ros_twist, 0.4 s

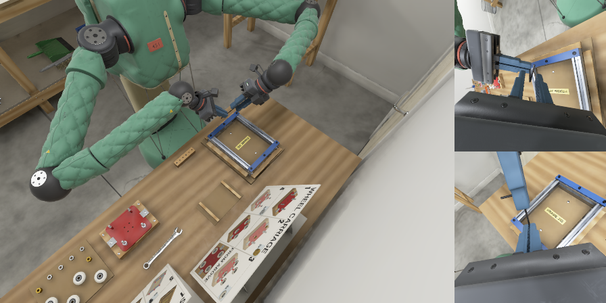R 585 -74 142, 41 58 -70, 81 -58 0, 2. L 612 -35 174, -41 -57 -71, 41 57 -71, 22. Base. Camera 1018 -549 974, -32 37 -87, 74 67 2

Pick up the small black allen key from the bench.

right_twist: {linear: {x: 0.000, y: 0.006, z: -0.001}, angular: {x: 0.00, y: 0.00, z: 0.00}}
right_gripper: {position: 0.000}
left_twist: {linear: {x: 0.000, y: 0.005, z: -0.001}, angular: {x: 0.00, y: 0.00, z: 0.00}}
left_gripper: {position: 0.022}
cmd_vel: {linear: {x: 0.000, y: 0.000}, angular: {z: 0.000}}
